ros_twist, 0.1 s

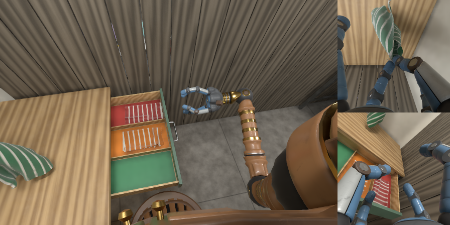R 554 -224 1070, 22 97 -14, 97 -22 0, 48, tips 0 -22 179, 80 0 179, 0 45 179, -80 0 179. L 469 573 1343, 19 19 -96, -77 64 -3, 0, tips 0 10 181, 116 0 177, 1 -9 181, -115 0 177. Base. Head -15 57. Camera 101 -16 1739, 52 -14 -84, -26 -97 0

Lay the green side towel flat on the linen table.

right_twist: {linear: {x: 0.000, y: 0.000, z: 0.000}, angular: {x: 0.00, y: 0.00, z: 0.00}}
right_gripper: {position: 0.048}
right_thumb: {thumb_x: 0.000, thumb_y: 0.000, thumb_z: 0.000}
right_index: {index_x: 0.000, index_y: 0.000, index_z: 0.000}
right_middle: {middle_x: 0.000, middle_y: 0.000, middle_z: 0.000}
right_ring: {ring_x: 0.000, ring_y: 0.000, ring_z: 0.000}
left_twist: {linear: {x: 0.065, y: -0.059, z: 0.003}, angular: {x: 0.00, y: -0.01, z: -0.13}}
left_gripper: {position: 0.000}
left_thumb: {thumb_x: 0.000, thumb_y: 0.000, thumb_z: 0.000}
left_index: {index_x: 0.000, index_y: 0.000, index_z: 0.000}
left_middle: {middle_x: 0.000, middle_y: 0.000, middle_z: 0.000}
left_ring: {ring_x: 0.000, ring_y: 0.000, ring_z: 0.000}
cmd_vel: {linear: {x: 0.000, y: 0.000}, angular: {z: 0.12}}
head: {pan: 0.00, tilt: 0.00}
